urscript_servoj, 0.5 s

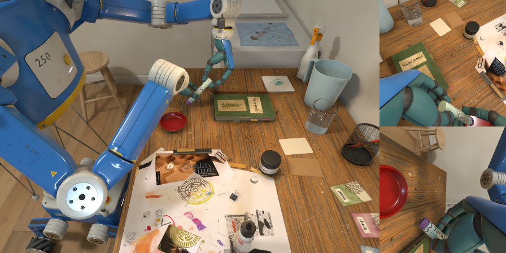R joints 40 23 -36 110 63 -69 -71, 512 85 107, 58 32 -75, -50 86 -2, 14, tips 16 32 124, 22 61 125, 5 62 124. L joints 56 44 -36 88 84 -99 61, 551 110 143, -62 -39 -68, -74 1 67, 12, tips 15 -34 124, 23 -62 125, 5 -61 125. Torso joints 505. Base. Camera 582 -557 598, -10 70 -70, 99 12 -2
servoj([0.6946, 0.4089, -0.6360, 1.9276, 1.0950, -1.1995, -1.2467]) # right
rq_move(218) # right
set_thumb([0.016, 0.032, 0.124]) # right
set_index([0.022, 0.061, 0.125]) # right
set_middle([0.005, 0.062, 0.124]) # right
servoj([0.9803, 0.7650, -0.6219, 1.5404, 1.4607, -1.7244, 1.0642]) # left
rq_move(223) # left
set_thumb([0.015, -0.034, 0.124]) # left
set_index([0.023, -0.062, 0.125]) # left
set_middle([0.005, -0.061, 0.125]) # left
set_torso([0.505])
set_base([0.000, 0.000, 0.0000])

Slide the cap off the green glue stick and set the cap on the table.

rq_move(255) # right
set_thumb([0.018, 0.047, 0.119]) # right
set_index([0.021, 0.050, 0.121]) # right
set_middle([0.004, 0.057, 0.123]) # right
servoj([1.0004, 0.7662, -0.6157, 1.5098, 1.4676, -1.7361, 1.0539]) # left
rq_move(255) # left
set_thumb([0.015, -0.048, 0.120]) # left
set_index([0.022, -0.054, 0.122]) # left
set_middle([0.006, -0.054, 0.122]) # left
